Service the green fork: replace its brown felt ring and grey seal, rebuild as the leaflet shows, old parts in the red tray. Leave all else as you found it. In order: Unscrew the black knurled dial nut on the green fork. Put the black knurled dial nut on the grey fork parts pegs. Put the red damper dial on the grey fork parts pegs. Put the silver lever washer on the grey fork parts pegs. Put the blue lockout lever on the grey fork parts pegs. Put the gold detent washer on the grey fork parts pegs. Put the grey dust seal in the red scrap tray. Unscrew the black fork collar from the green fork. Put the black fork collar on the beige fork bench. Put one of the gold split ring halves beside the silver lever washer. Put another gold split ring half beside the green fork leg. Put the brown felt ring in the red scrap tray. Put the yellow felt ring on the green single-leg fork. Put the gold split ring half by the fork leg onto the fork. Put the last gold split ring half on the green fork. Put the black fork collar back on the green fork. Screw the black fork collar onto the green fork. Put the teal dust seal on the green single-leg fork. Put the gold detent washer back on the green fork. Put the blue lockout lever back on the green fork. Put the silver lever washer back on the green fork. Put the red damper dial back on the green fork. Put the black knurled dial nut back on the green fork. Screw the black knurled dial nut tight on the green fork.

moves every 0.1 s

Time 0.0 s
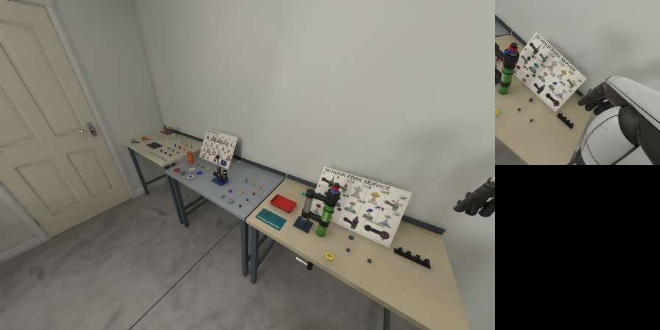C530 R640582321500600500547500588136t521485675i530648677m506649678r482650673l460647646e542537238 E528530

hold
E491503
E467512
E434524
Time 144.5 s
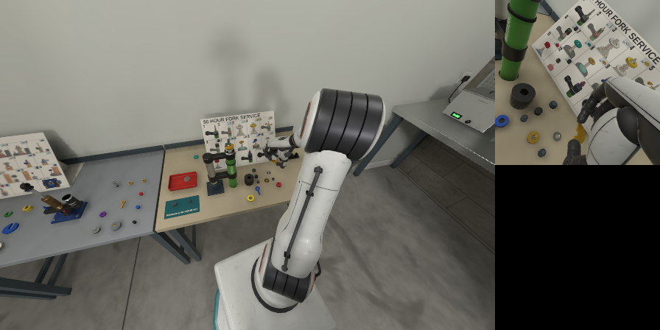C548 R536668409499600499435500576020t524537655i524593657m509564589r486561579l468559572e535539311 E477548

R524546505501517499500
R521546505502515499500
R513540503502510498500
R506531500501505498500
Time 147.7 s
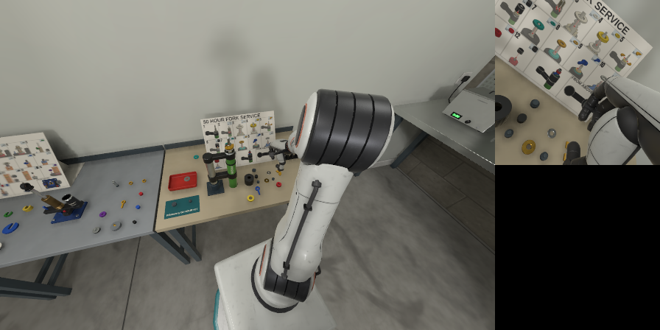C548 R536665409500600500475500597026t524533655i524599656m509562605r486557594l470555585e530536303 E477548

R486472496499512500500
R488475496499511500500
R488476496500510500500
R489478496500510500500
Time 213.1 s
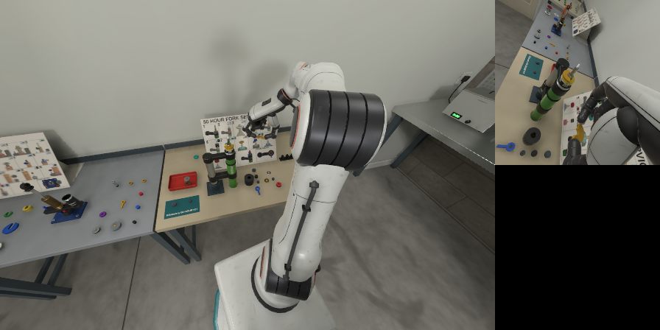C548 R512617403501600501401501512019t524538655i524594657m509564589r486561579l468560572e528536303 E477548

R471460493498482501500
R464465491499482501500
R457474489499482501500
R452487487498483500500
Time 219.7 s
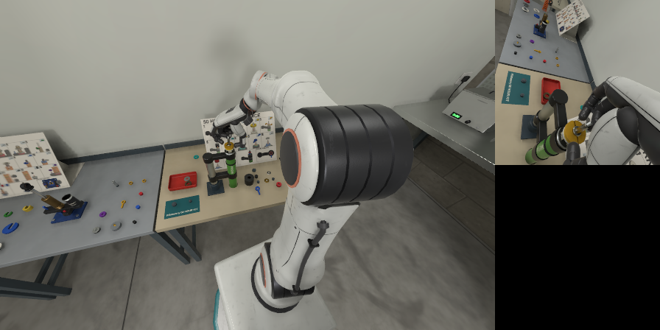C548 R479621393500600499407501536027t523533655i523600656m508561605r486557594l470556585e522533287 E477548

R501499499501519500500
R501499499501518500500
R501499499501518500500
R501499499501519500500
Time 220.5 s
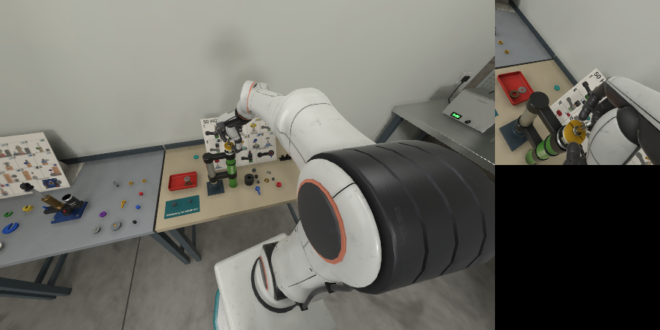C548 R480621392500600499442500581027t523533655i523600656m508561605r486557594l470556585e525532272 E477548

R501499499501518499500
R500499499501518499500
R500500499501517500500
R500499500501511500500
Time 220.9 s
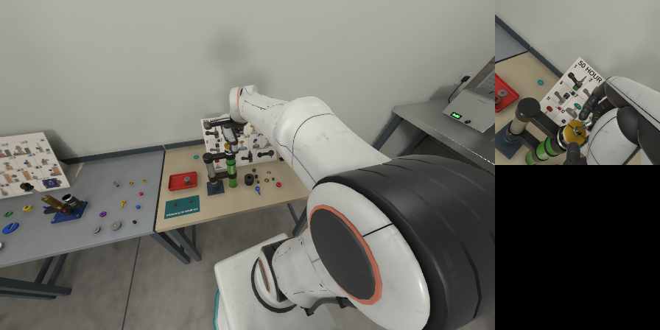C548 R480621392499600500465499594027t523533655i523600656m508561605r486557594l470556585e526533267 E477548

hold
hold
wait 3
R501500499
hold
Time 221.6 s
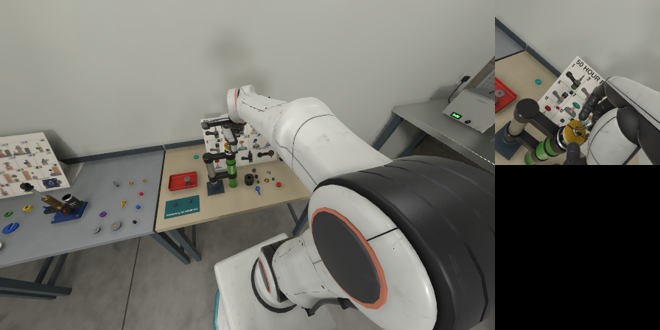C548 R480621392500600500466500594027t523533655i523600656m508561605r486557594l470556585e527533267 E477548

R501500500
R501500500
hold
Rt500505500i500498500
R500500500499501500500t501507500i501495500
R500500500500503500500
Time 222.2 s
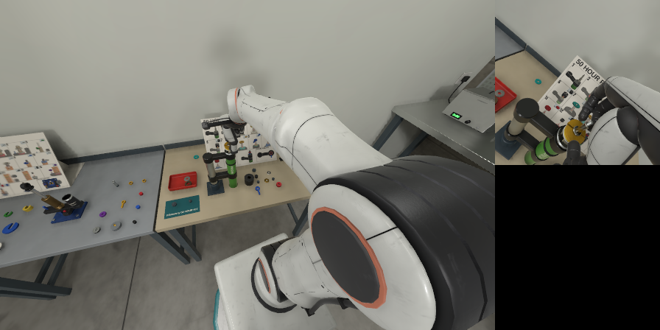C548 R480621392500600500466500594022t524537655i524598656m508561605r486557594l470556585e527533267 E477548

R501499500500504500500t500499499i500495500
R501499499500504500500i500499500
R500500500500504500500t500501499i500499499m500500499r500500499l500500499
R500500500500503500500t500505499i500496499m501500496r500501496l500500497
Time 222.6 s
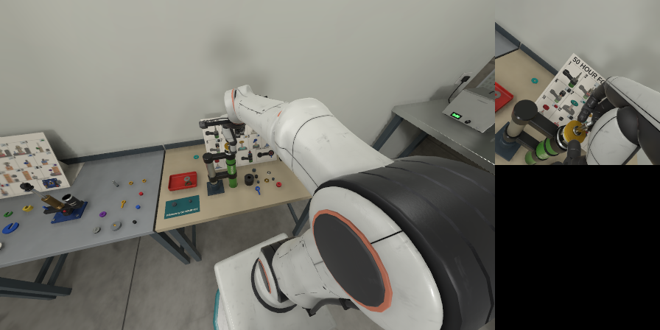C548 R480621392500600500472500596021t524536654i524595656m508561605r486557593l470556584e527533267 E477548

R500500499500503500500i500495499m501500495r500500496l501500496
R501500499500504499500i500497500m500500495r500500496l501501496
R501500500500504499500m500500496r500501496l501501497
R501500500500503500500m500501497l500501498
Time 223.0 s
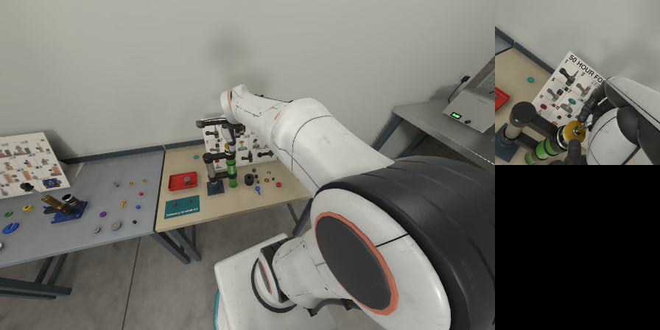C548 R480621392500600500477500597019t524538654i524594656m509561598r486557588l470556579e527533267 E477548

Rr499501498l500501498
R500501500500501500500
Rm500500499
Rr500501499
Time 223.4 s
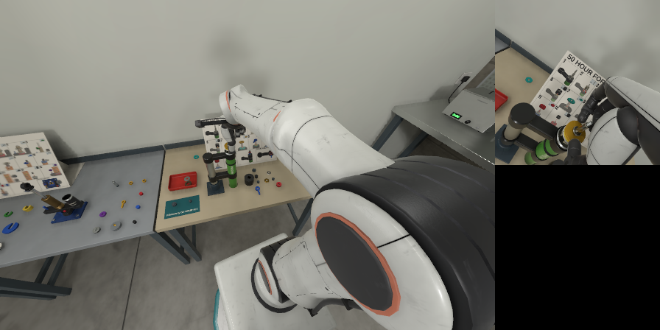C548 R480621392500600500479500598019t524538654i524594656m509562596r486558586l470558578e527533267 E477548

Rt500503499
R501500500t500501500i500499500r499500500
Rt500499500i500501500m500500501r500499501
Rt500498500i500502500
Rt500497500i500503500
Rt500497500i500503500
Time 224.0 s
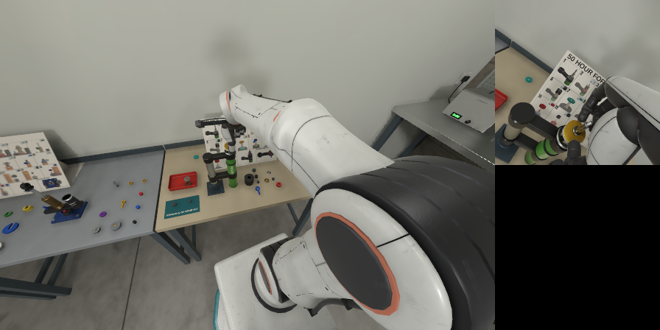C548 R480621392500600500479500598023t523536654i524596656m509562597r486558586l470557578e527533267 E477548

Rt499494503i499506502m500500503r500500503l500499502
Rt499496502m500500506
Rm500500506r500499504l500500502
Ri499501500m500500504r500500503l500500502
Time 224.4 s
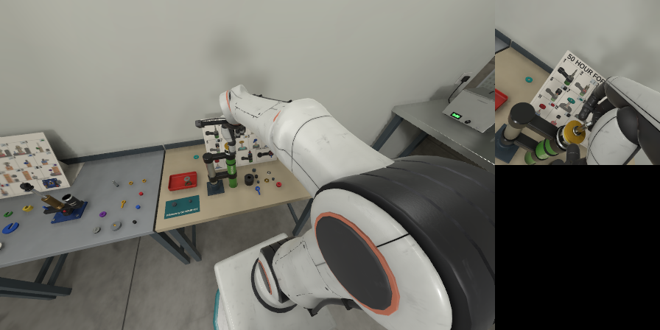C548 R480621392500600500479500598030t522531656i523601658m509562603r486557590l469557580e527533267 E477548

Rm500500503r500500503l500500502
Ri500501500r500500503l500500502
Rl501500502
hold
R500498499l501499501
R500492499l500499501
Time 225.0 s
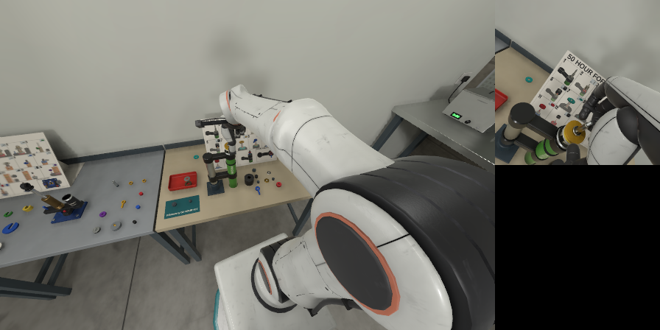C548 R480621392500600500479500598030t522531656i523602658m509562605r486557594l470556583e528533267 E477548

R500483500l500499501
R501469500
R502459500
R508462501500498500500
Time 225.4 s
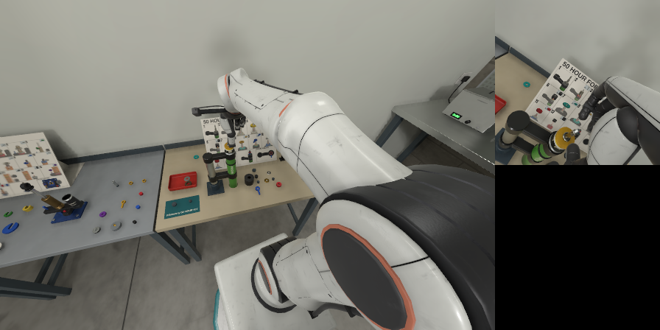C548 R480609392500600500479500598030t522531656i523602658m509562605r486557594l469555584e528533264 E477548

R515475502499495500500
R521498503499494500500
R523519504500493500500
R520538504500491500500
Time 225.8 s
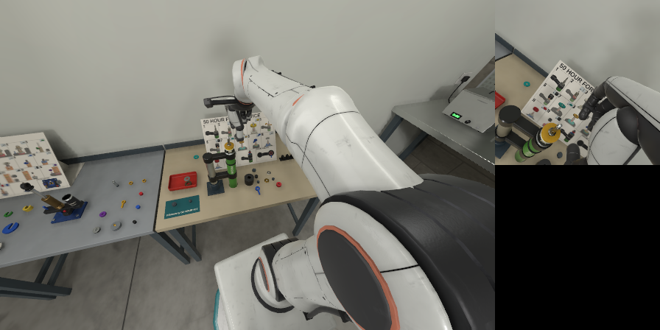C548 R488606394500600500471500596030t522531656i523602658m509562605r486557594l469555584e527533263 E477548

R516548503500489500500
R514553502500488500500
R513553502500488500500
R512555501500487500500
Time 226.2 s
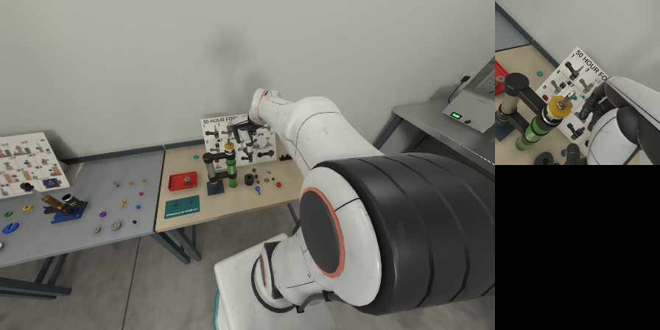C548 R494628395500600499454501589030t522531656i523602658m509562605r486557594l469555584e524532270 E477548

R512554501501487500500
R512554501501488500500
R511554501500489500500
R510553502500490500500
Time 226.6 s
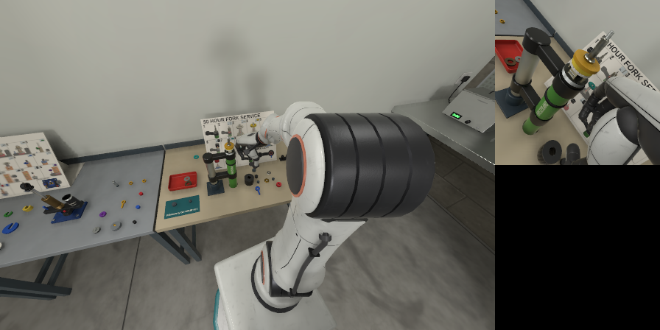C548 R499652395500600499438501578030t522531656i523602658m509562605r486557594l469555584e523532286 E477548

R509552501501491500500
R506543500501494500500
R503530499501497500500
R501515499
